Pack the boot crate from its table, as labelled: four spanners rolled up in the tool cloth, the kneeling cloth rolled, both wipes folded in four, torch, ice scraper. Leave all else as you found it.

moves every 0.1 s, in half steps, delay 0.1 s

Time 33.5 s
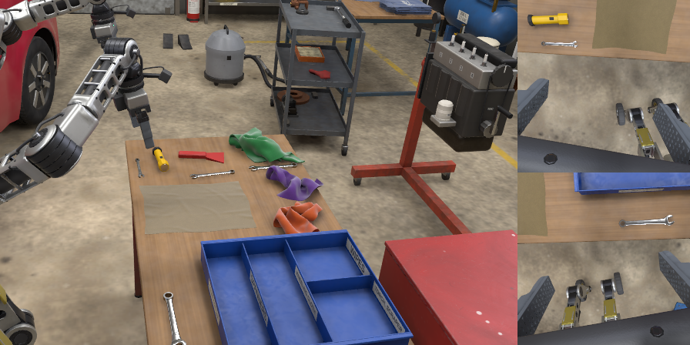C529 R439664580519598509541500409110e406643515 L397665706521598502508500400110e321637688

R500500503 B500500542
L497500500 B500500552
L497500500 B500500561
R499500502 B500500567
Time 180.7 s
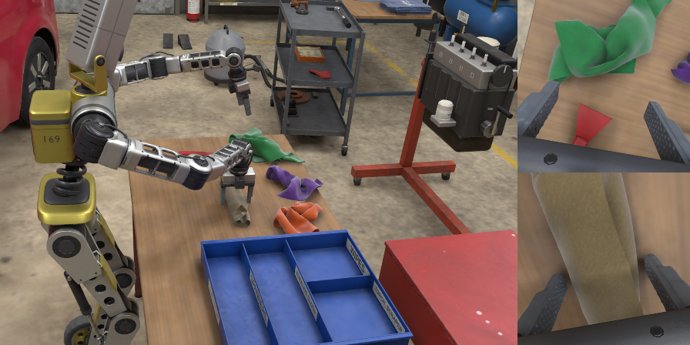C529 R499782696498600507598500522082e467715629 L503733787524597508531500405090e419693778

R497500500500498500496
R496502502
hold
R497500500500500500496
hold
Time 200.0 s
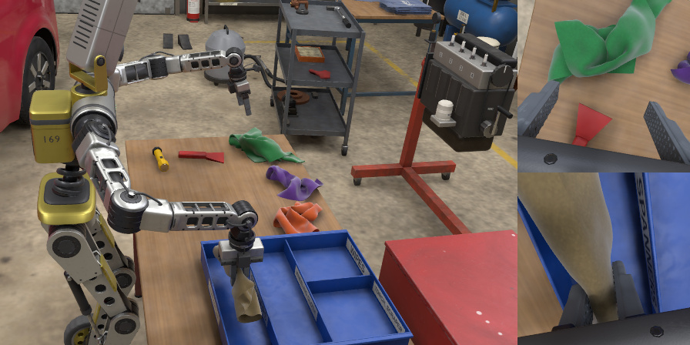C529 R503764565500600500597500522020e435695543 L503733787524597508531500405090e419692778

hold
hold
hold
hold
R496508502
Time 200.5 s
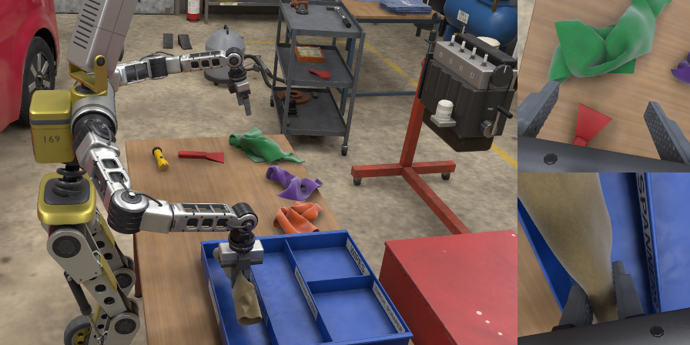C529 R503765565500600500597500522020e436696543 L503733787524597508531500405090e419692778

R492518501
R490524500
R491524498
R494526501
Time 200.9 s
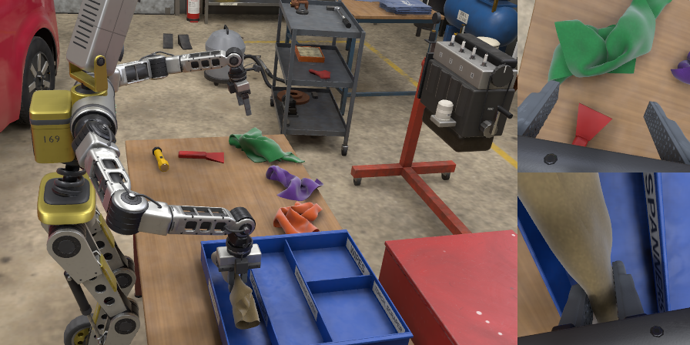C529 R502769565500600500597500522020e435696543 L503733787524597508531500405090e419692778

R496526502
R499526502
R500524500
R500514500
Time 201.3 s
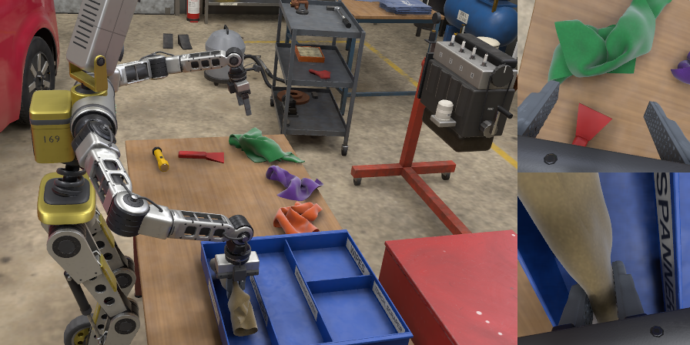C529 R501775565500600500597500522020e435698544 L503733787524597508531500405090e419692778

hold
hold
hold
R500500500
R501502498
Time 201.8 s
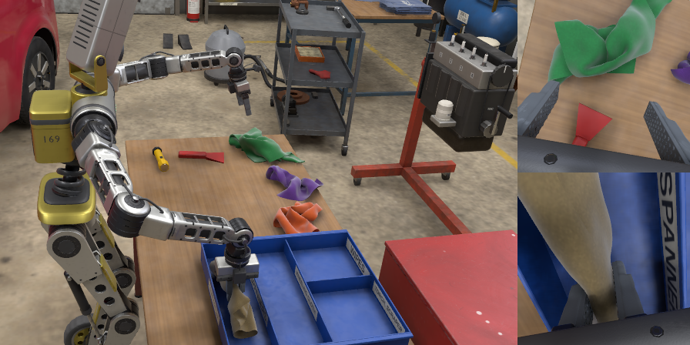C529 R501777565500600500597500522020e436699544 L503733787524597508531500405090e419692778

R501504498
R500504500
R500504500
R500504500
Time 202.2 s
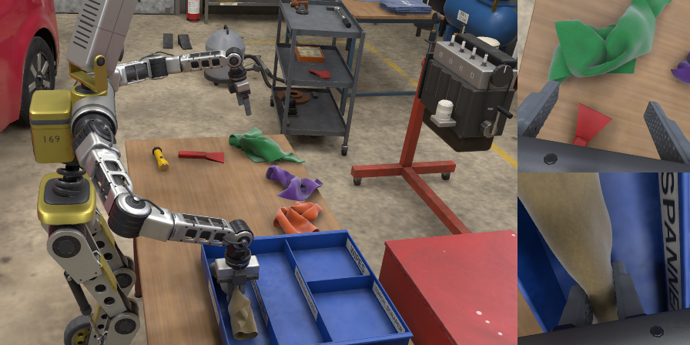C529 R501778565500600500597500522020e436699544 L503733787524597508531500405090e419692778

R500504500
R498504499
R498504499
R501506498e506496502
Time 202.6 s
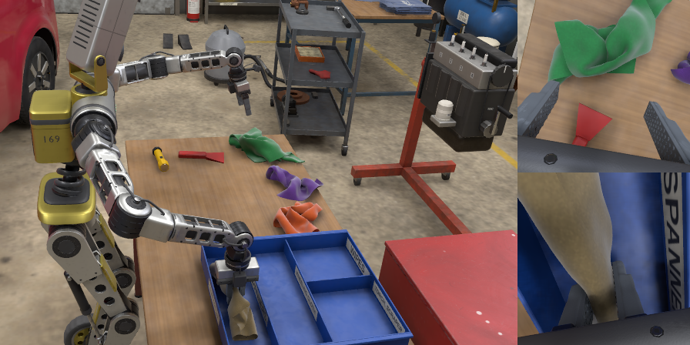C529 R501779565500600500597500523020e436700544 L503733787524597508531500405090e419692778

R501506498
R500502500500502500500
R498504499
R500506500
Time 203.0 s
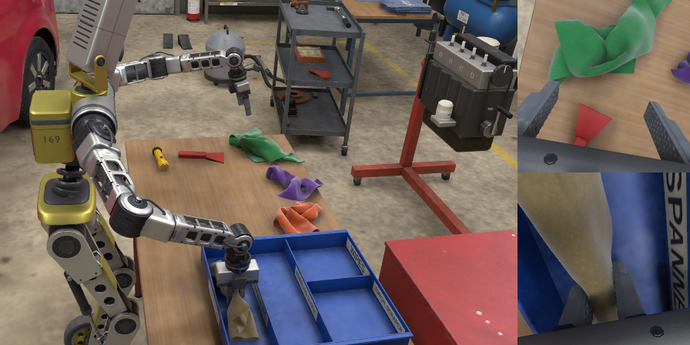C529 R501780564500600500598500522020e437699545 L503733787524597508531500405090e419693778

R500504500
hold
R500498500
hold
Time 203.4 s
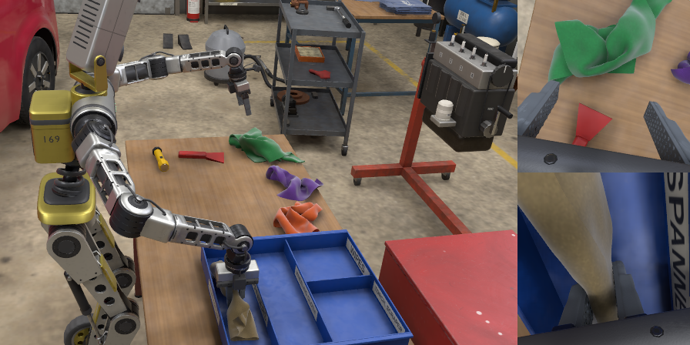C529 R502781564500600500598500522020e437699545 L503733787524597508531500405090e419693778

hold
hold
hold
hold
R500500500500498500514
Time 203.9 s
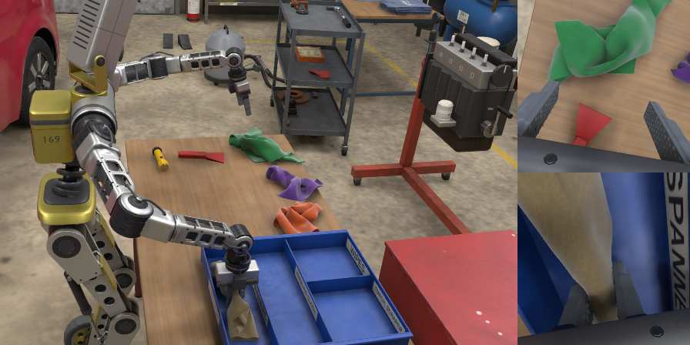C529 R502781564500600500598500522020e437699545 L503733787524597508531500405090e419693778

R498498499500498500515
hold
R500498500500500500510
R502498501
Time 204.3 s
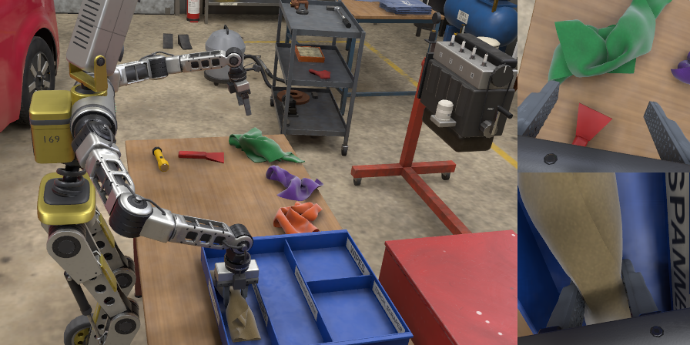C529 R501781564500600500597500523045e437699545 L503733787524597508531500405090e419693778

R502498501500500500511
R502498501
R502498501500500500508
R502494501
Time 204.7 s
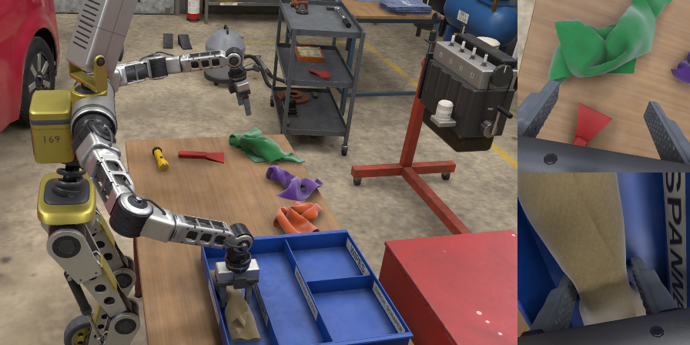C529 R502780564500600500597500523064e437699545 L503733787524597508531500405090e419693778

R502488501500500500504
R502478501
R502468501
R502456501
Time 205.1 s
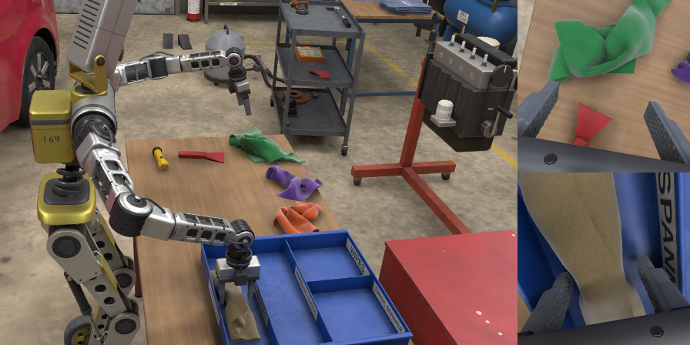C529 R502777565500600500597500523068e437699544 L503733787524597508531500405090e419693778

R502446501
R501438498
R501438498
R500460500
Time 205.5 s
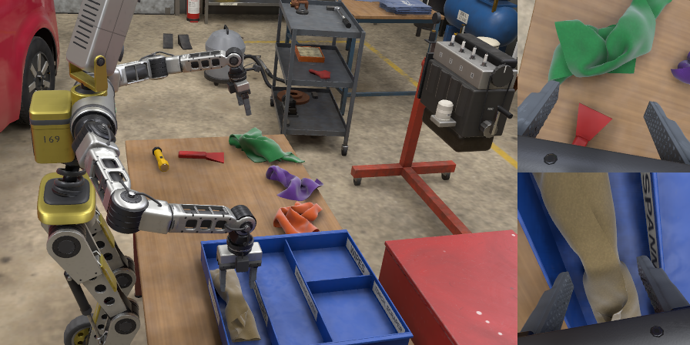C529 R502765565500600500597500523068e435695543 L503733787524597508531500405090e419693778

hold
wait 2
R500500500
R500498500500502500503
R496490502500514500500
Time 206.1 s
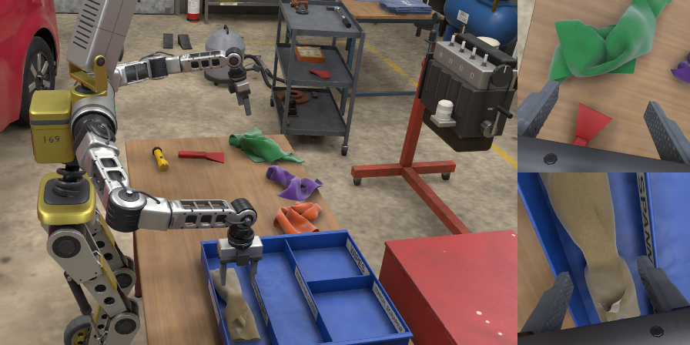C529 R502761565500600500597500523068e435694543 L503733787524597508531500405090e419693778

R490480503500526500507
R488474503500532500500
R489474505500532500503
R489476505499532502500
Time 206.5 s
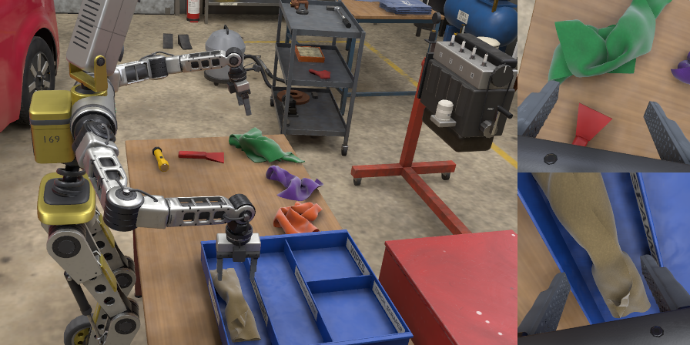C529 R501758565500600500600500507075e433693542 L503733787524597508531500405090e419693778

R489476505499532502503
R489474505500534500500
R489474505500534500503
R489476502500532500500
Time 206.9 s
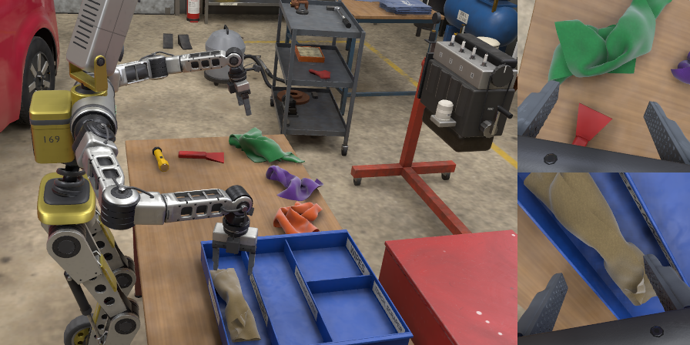C529 R499753566500600500598500483081e431691541 L503733787524597508531500405090e419693778

R489476502500532500504
R488476503500532500500
R488476503502532501503
R489476505502532501500
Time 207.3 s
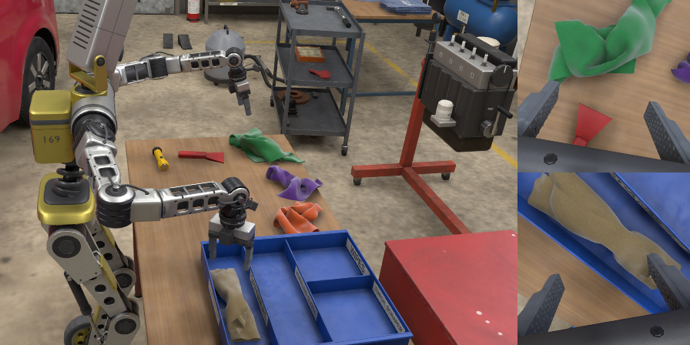C529 R496747567500600500591500459088e429690540 L503733787524597508531500405090e419693778

R489476505500532500503
R489476505500532500500
R490476503500532500503
R490476503500532500500
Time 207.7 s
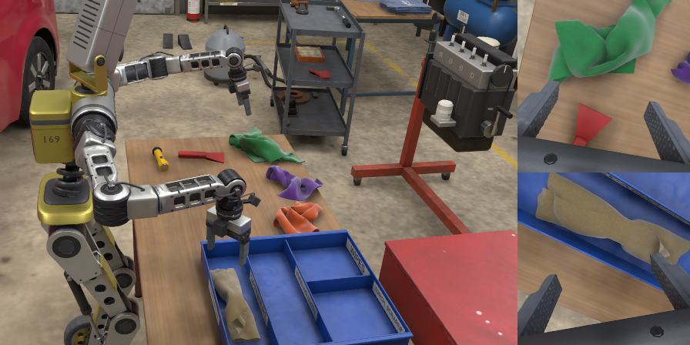C529 R494742568500600500579500439094e428688539 L503733787524597508531500405090e419693778

R489476505500532500504
R488476503500532500500
R488478503499532502503
R489478502499532502500
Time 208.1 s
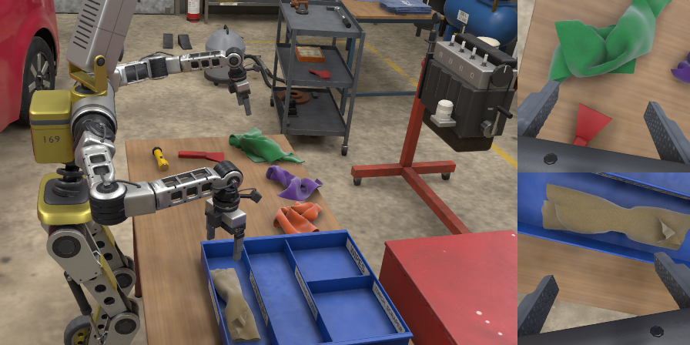C529 R491737569500600500562500422101e426687539 L503733787524597508531500405090e419693778

R490476503502532501503
R489476505500532500500
R489476505500532500503
R489476505500532500500
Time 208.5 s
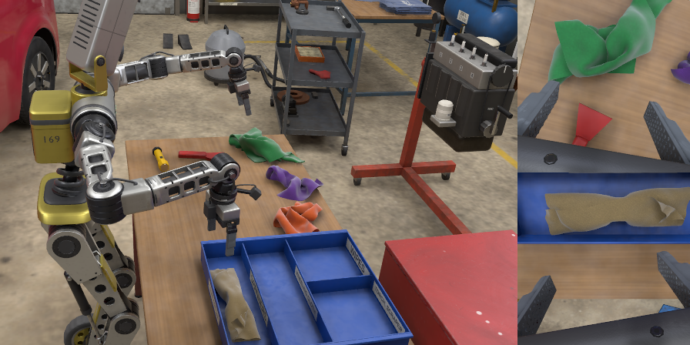C529 R489732569500600500542500409107e425686538 L503733787524597508531500405090e419693778

R488476503500530500500
R493486502500520500500
hold
hold
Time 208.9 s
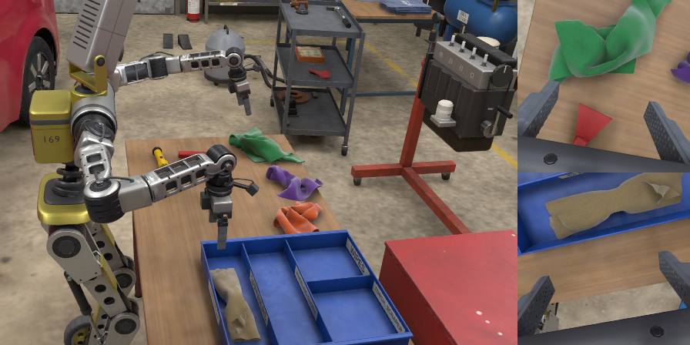C529 R487727570500600500522500402110e424686538 L503733787524597508531500405090e419693778

R500500500
L501504498500498500488
L509528492502494497500
L517554480502488494485
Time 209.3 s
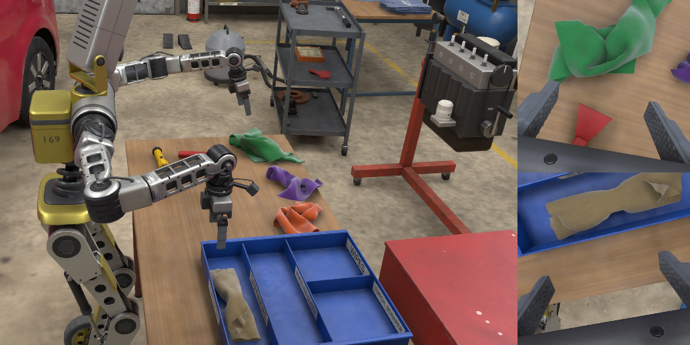C529 R487727570500600500522500402110e424686538 L503733787524597508532500405081e419693778

L519568477503486492500
L519570477504486491488
L519570477504486491500
L521572478503484492488
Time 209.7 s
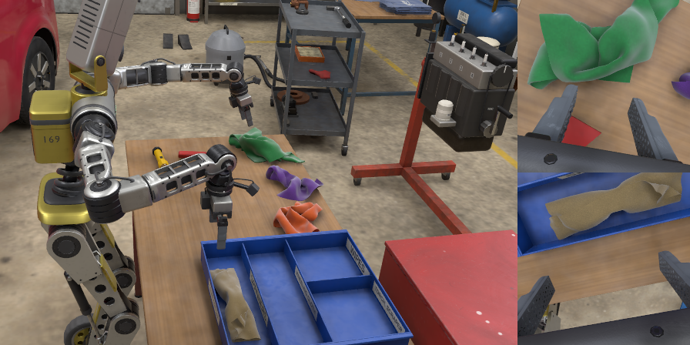C529 R487727570500600500522500402110e424686538 L507746783528595513540500408054e419699777

L521572478503484492500
L520566480503486492500
L512540487504492495500
hold
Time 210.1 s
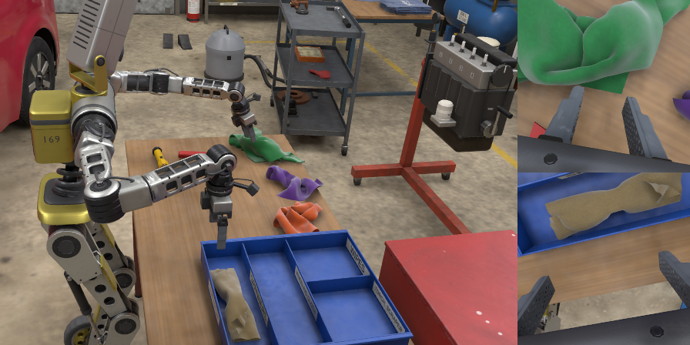C529 R487727570500600500522500402110e424686538 L511761778532593518550500414042e422706773

L500500500
hold
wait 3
L499498502
hold
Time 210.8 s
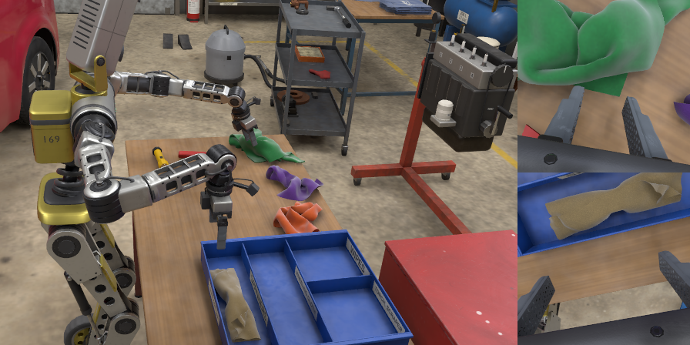C529 R487727570500600500522500402110e424686538 L512763778532593520551500414042e422707773

hold
hold
L501514498500498500503
L503528500500498500497
L504538501
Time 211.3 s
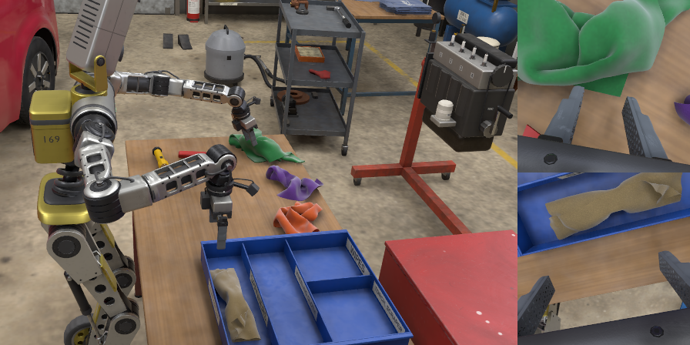C529 R487727570500600500522500402110e424686538 L512763778532593520552500414044e422707772

L506536505500498500500e510506490
L508536503
L508532503
L508534506499500502500
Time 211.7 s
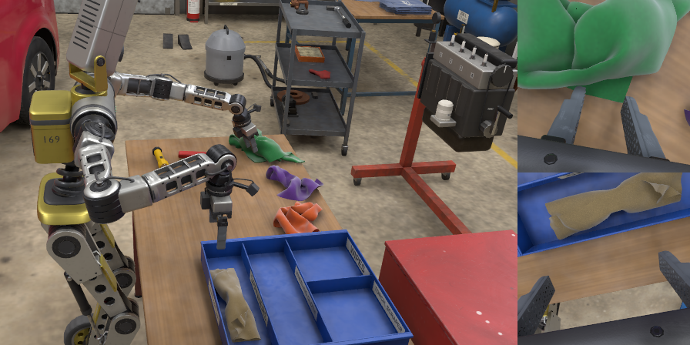C529 R487727570500600500522500402110e424686538 L513771778532593520553500415039e424709770

L514532508497498500503
L514530508500498500503
L514528508501500498495
L509518504
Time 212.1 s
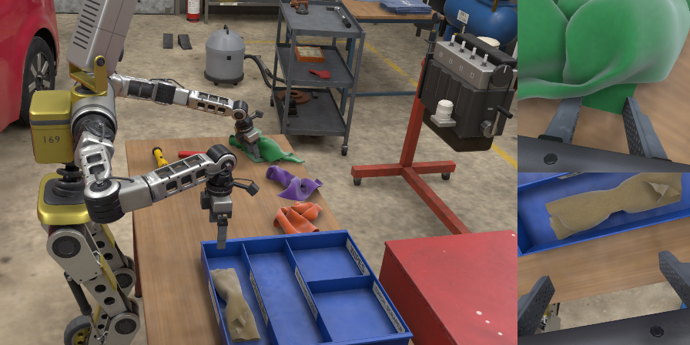C529 R487727570500600500522500402110e424686538 L515778780531593519554500416042e428712765

hold
hold
hold
hold
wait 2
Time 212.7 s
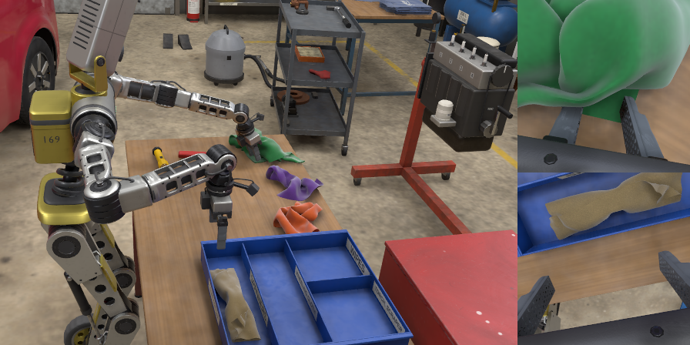C529 R487727570500600500522500402110e424686538 L517780780532593520553500415037e429713763

L500504500
L500506500
L500508500
L500508500
L500508500
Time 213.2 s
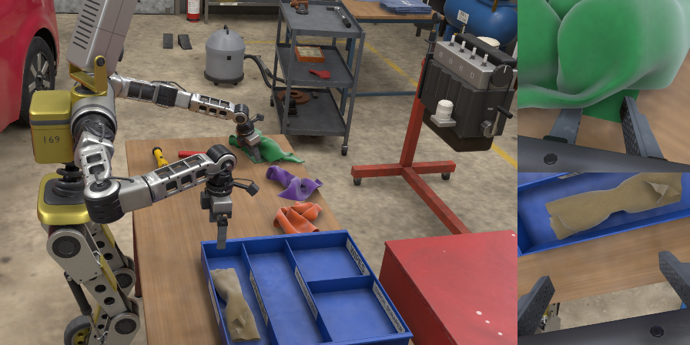C529 R487727570500600500522500402110e424686538 L517781780532593520553500415037e429713763

hold
hold
L499508502499500502490
L498508503499500502490
L498508503500500500490
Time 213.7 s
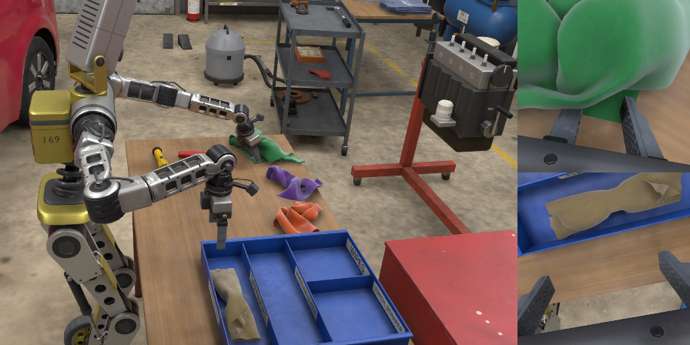C529 R487727570500600500522500402110e424686538 L517781780532593520553500415035e430713763

L498508503500500500496
L496508505500500500490
L495508504
L495508504499500502496
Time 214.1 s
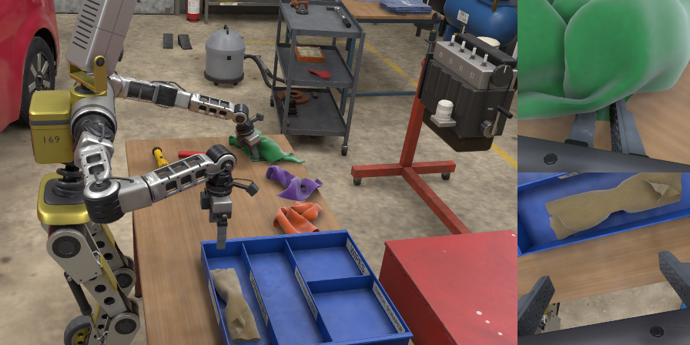C529 R487727570500600500522500402110e424686538 L516781781532593520553499415015e429713763

L495510506
L495508506500500503496
L494508505
L494508505
